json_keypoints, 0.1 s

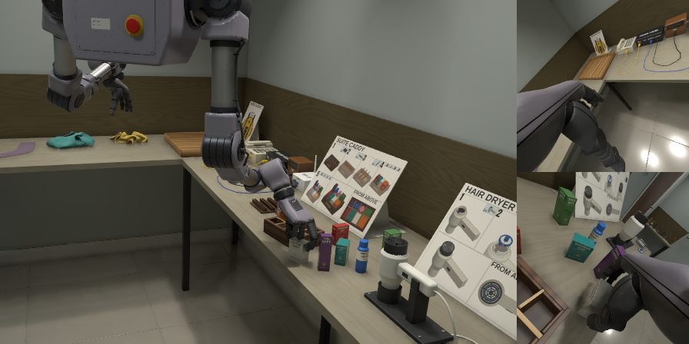R 247 -402 59, 0 0 -100, -44 -90 0, 64, tips 15 8 124, 24 86 125, 5 87 125, -11 40 66, -27 37 60. L 592 425 327, 0 0 -100, -100 0 0, 96, tips 15 12 123, 26 -105 124, 5 -106 125, -16 -106 122, -40 -102 103. Base. Camera -1123 -677 668, 92 28 -28, 31 -95 5
{"right": {"points": [246.5, -401.8, 179.4, 265.2, -364.5, 59.4, 228.1, -439.5, 59.4], "thumb": [14.6, 7.7, 124.1], "index": [24.0, 85.9, 125.1], "middle": [5.0, 86.8, 125.4], "ring": [-11.3, 40.0, 65.9], "little": [-27.0, 37.5, 59.5]}, "left": {"points": [592.5, 424.7, 446.7, 534.5, 424.7, 326.7, 650.5, 424.7, 326.7], "thumb": [15.0, 12.0, 123.1], "index": [25.9, -105.4, 124.4], "middle": [5.0, -106.2, 125.3], "ring": [-16.1, -106.3, 121.7], "little": [-39.7, -102.0, 103.2]}, "base": [0.0, 0.0, 0.000]}

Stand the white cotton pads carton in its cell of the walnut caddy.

{"right": {"points": [246.5, -401.9, 179.5, 263.0, -368.9, 59.5, 230.2, -435.3, 59.5], "thumb": [14.6, 13.7, 124.1], "index": [23.1, 79.9, 125.1], "middle": [5.0, 81.8, 125.4], "ring": [-11.3, 39.7, 65.8], "little": [-27.0, 37.5, 59.6]}, "left": {"points": [592.6, 424.8, 446.5, 534.6, 424.8, 326.5, 650.6, 424.9, 326.5]}}
